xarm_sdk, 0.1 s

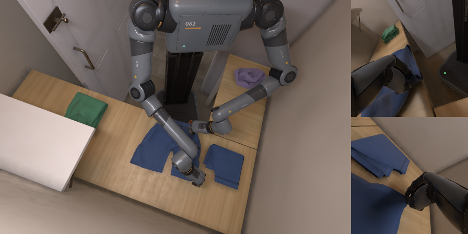R 627 -31 863, 16 -6 -98, 55 84 4, 0, tips 18 42 122, 24 57 124, 6 56 124, -13 53 121. L 362 18 842, 1 0 -100, 30 95 1, 0, tips 17 -42 121, 24 -57 124, 6 -56 124, -13 -53 121. Base. Camera 634 -217 1887, -32 11 -94, 11 99 8
right.set_servo_cartesian([626.9, -31.2, 862.8, 177.8, 9.7, 146.5])
right.set_gripper_position(0)
right.move_thumb(17.6, 42.3, 121.8)
right.move_index(24.4, 57.5, 124.4)
right.move_middle(5.6, 55.6, 123.7)
right.move_ring(-13.1, 52.8, 120.9)
left.set_servo_cartesian([361.6, 18.0, 842.4, 179.7, 0.3, 162.3])
left.set_gripper_position(0)
left.move_thumb(17.1, -42.4, 121.4)
left.move_index(24.4, -57.4, 124.1)
left.move_middle(5.6, -56.2, 123.6)
left.move_ring(-13.1, -52.9, 121.2)
base.move(0.0, 0.0, 0.0)

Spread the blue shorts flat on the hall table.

right.set_servo_cartesian([622.4, -42.3, 880.6, 176.4, 9.3, 146.3])
right.move_thumb(18.1, 49.3, 119.2)
right.move_index(23.9, 51.0, 121.9)
right.move_middle(5.6, 53.8, 122.8)
right.move_ring(-13.1, 51.8, 120.9)
left.set_servo_cartesian([358.4, 10.3, 854.2, 178.6, 0.4, 162.6])
left.move_thumb(19.1, -55.5, 116.2)
left.move_index(23.5, -46.6, 120.0)
left.move_middle(5.6, -53.4, 121.8)
left.move_ring(-13.2, -52.7, 121.2)
base.move(0.1, 0.0, 0.0)
